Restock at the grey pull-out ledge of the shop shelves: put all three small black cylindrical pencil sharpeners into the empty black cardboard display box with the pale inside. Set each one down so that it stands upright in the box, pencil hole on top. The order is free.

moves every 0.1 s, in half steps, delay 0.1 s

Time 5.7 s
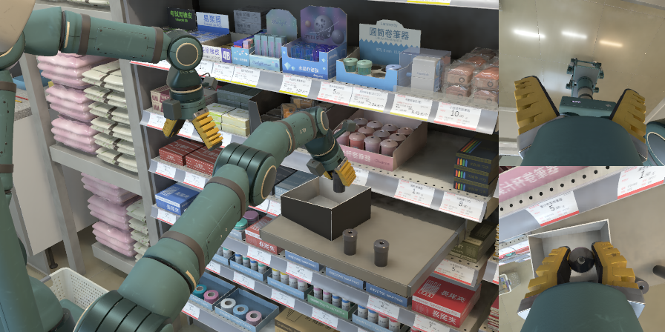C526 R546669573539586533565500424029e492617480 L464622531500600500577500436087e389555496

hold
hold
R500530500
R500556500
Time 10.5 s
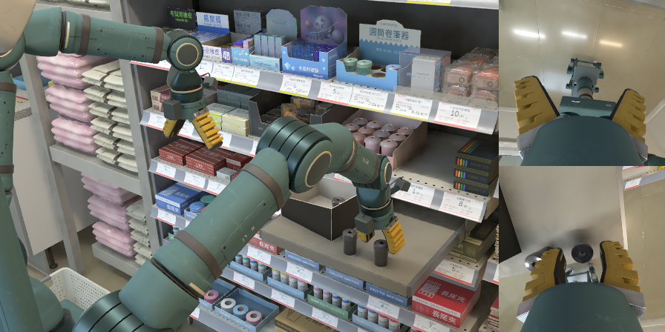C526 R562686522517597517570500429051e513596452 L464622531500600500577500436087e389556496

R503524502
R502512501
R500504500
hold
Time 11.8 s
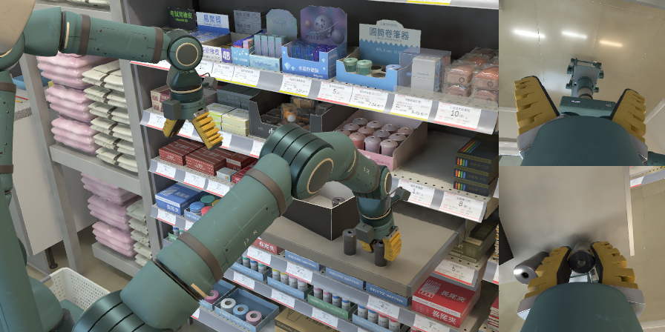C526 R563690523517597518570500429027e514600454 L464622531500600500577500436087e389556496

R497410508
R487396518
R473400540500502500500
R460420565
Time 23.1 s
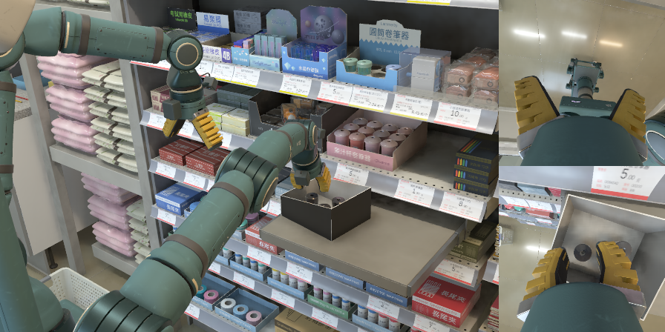C526 R530677580517588543593500464042e493620480 L464622531500600500577500436087e389556496

R471414432493502502540
R462430410484506508540e503384435
R454446397476510510540e497400436
R454464400475510511540e494422444
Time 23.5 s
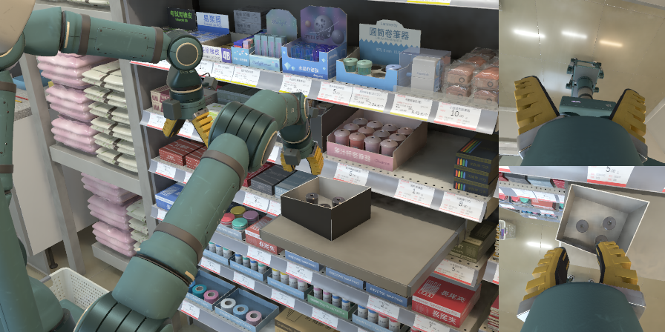C526 R523657564515592537592500461042e493595469 L464622531500600500577500436087e389556496

R461474415477508511540e491440454
R471482432481506509532
R480488456488504506500
R489496477
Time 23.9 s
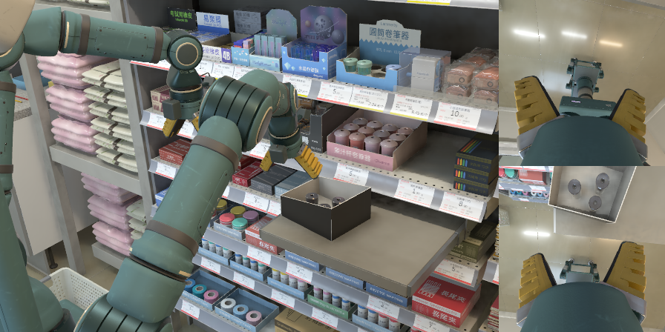C526 R516651548512596524590500456082e492580458 L464622531500600500577500436087e389556496

hold
R500502500
hold
hold
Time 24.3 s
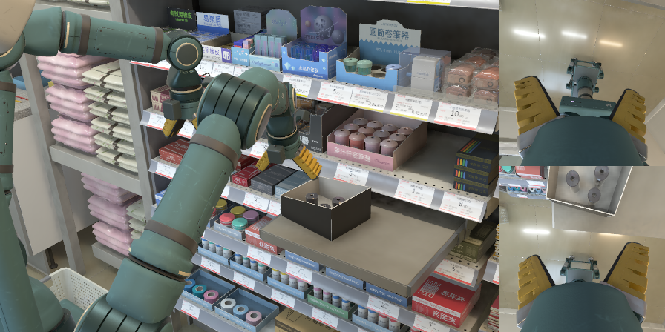C526 R515651546511597522590500456087e491579456 L464622531500600500577500436087e389556496

hold
hold
hold
hold
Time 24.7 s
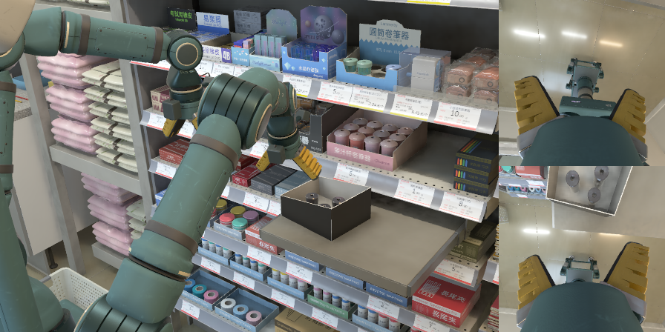C526 R515651546511597522590500456087e491579457 L464622531500600500577500436087e389556496

hold
hold
hold
hold
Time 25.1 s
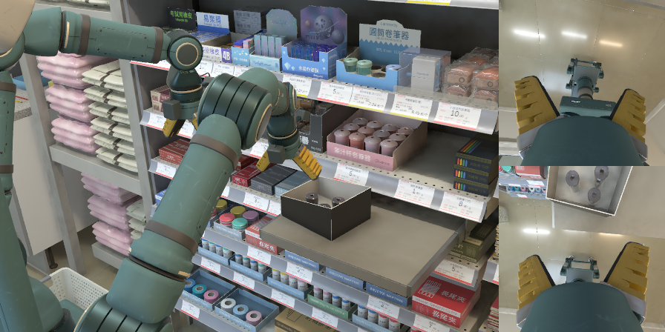C526 R515651546511597522590500456087e491579457 L464622531500600500577500436087e389556496

done
